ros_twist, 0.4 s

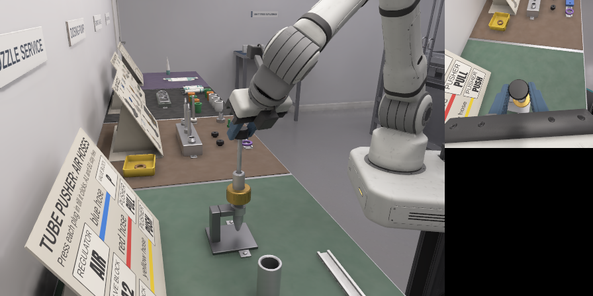R 486 318 268, 38 -52 -76, -81 -59 -1, 33. Base. Camera 425 1010 508, 13 -92 -37, -99 -14 0

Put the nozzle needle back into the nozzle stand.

twist: {linear: {x: -0.001, y: 0.001, z: -0.148}, angular: {x: 0.00, y: 0.00, z: 0.00}}
gripper: {position: 0.000}
cmd_vel: {linear: {x: 0.000, y: 0.000}, angular: {z: 0.000}}
